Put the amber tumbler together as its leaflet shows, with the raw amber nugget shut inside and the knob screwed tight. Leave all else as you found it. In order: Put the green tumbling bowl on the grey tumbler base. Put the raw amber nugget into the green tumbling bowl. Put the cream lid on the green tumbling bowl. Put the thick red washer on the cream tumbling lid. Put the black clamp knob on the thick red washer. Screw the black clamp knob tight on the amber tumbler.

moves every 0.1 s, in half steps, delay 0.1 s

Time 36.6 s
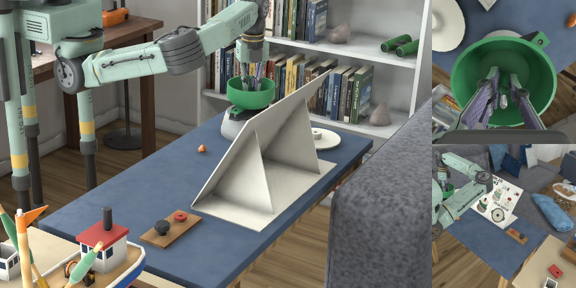C525 R528683742500600500403500476016e482630665

R502506498
R500510498500500500500
R500514498
R502514498
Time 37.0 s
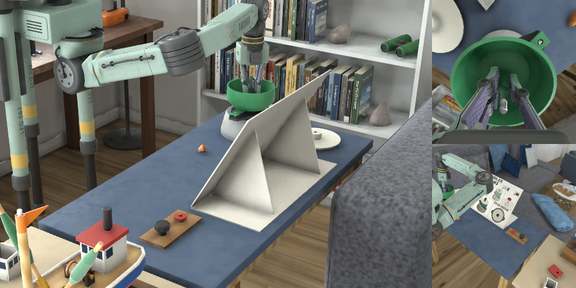C525 R528685742500600501403500477016e482631664

R502508500
hold
hold
R500500498498500500515
R500500498498500500513
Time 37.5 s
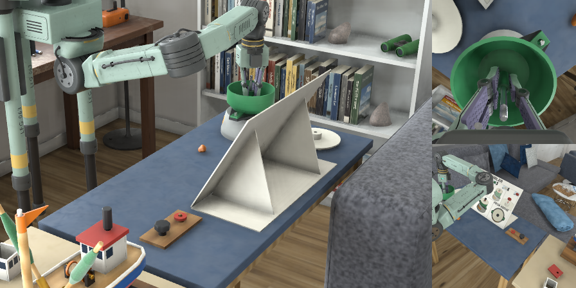C525 R528686743500600500403500477016e482632665

hold
hold
hold
hold
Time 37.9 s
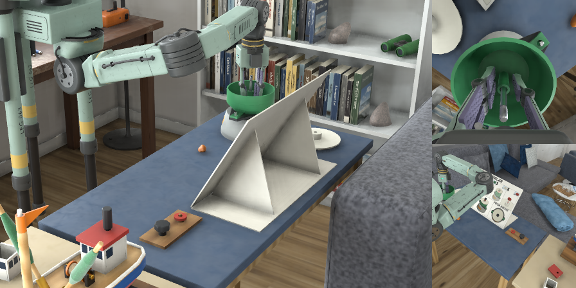C525 R528686742500600500403500477030e482632665

R502472500502498500521
R502444500
R500426500
R500422500
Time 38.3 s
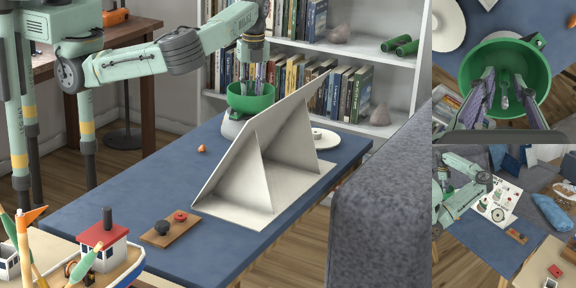C525 R528679742500600501403500476038e481628666

R498422498498498500500
R493426495
R477438476500498500500
R459454456500498500500
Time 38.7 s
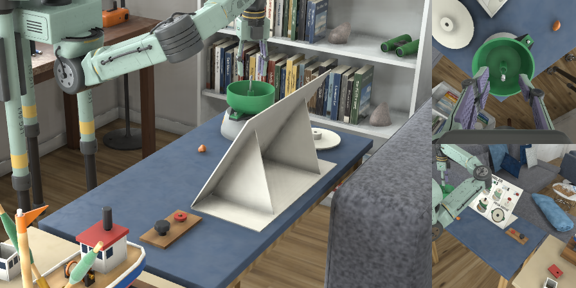C525 R527662741500600500403500475051e478621666

R442482440
R433508435500498502500
R430532429500496502500
R435546430
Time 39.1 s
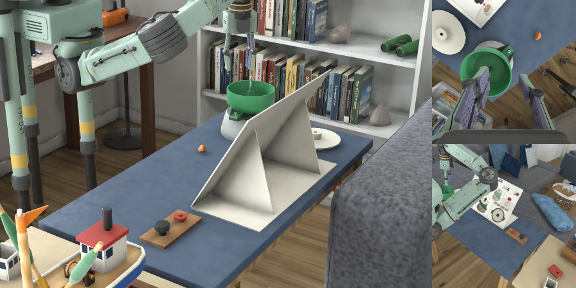C525 R515660728501600500404501473051e466622652

R441560436
R446574441500498502500
R449582449
R453582457500498502500
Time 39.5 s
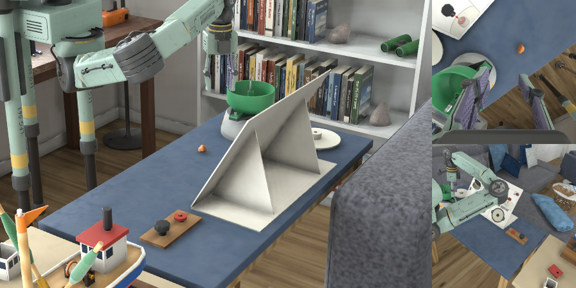C525 R502673715501600501404501472051e454632639

R460586464498498502500
R471586471498496500500
R482574480
R489554489
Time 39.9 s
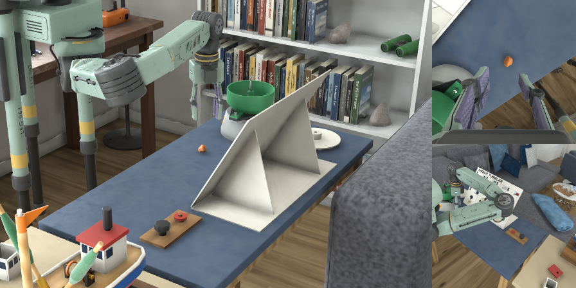C525 R495691708500600500405500470051e446642632

R496526496
R500508500
hold
R500500500
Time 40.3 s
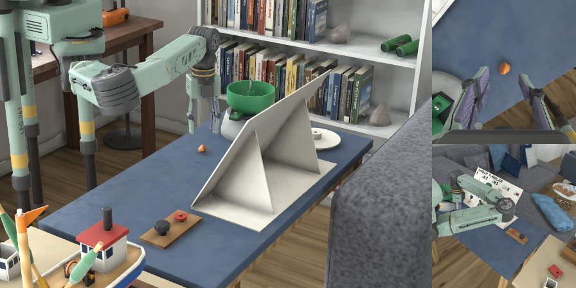C525 R494697708500600500405500470051e446644631

R500502500
R498518500
R498536500
R498548500
R498552500
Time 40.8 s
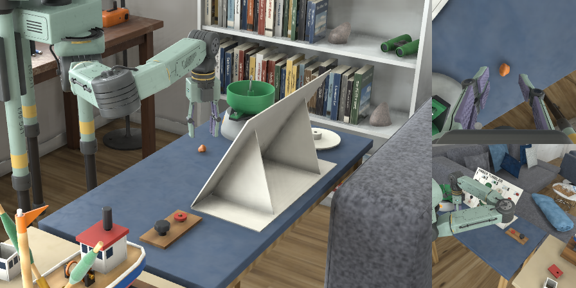C525 R494702708500600500405500470051e446647631

R498546500
R500532500
R500518500
hold
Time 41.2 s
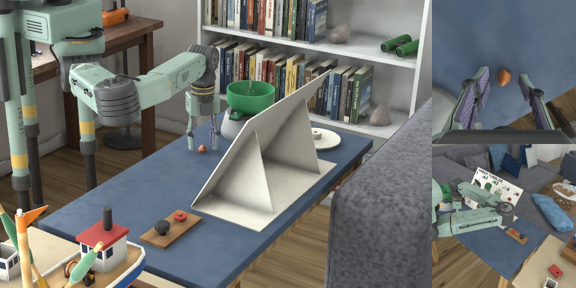C525 R494710708500600500405500470051e446650631

hold
hold
R500500500500500500460
R500500500500500500460
R500500500500500500460
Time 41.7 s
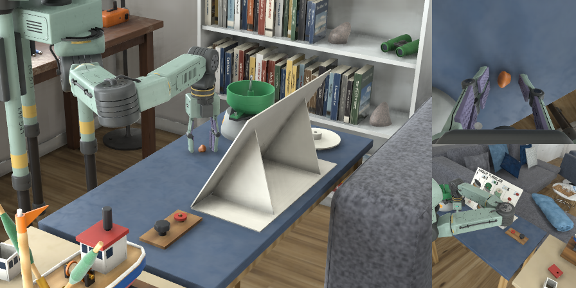C525 R494711708500600500405500470047e446650631

R500500500500500500460
R500500500500500500465
hold
hold
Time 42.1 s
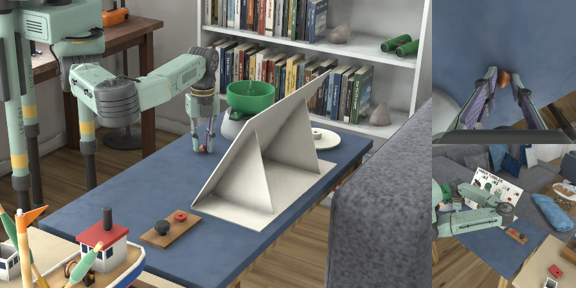C525 R494711708500600500405500470022e446650631

hold
R500488500
R500466500
R500452498
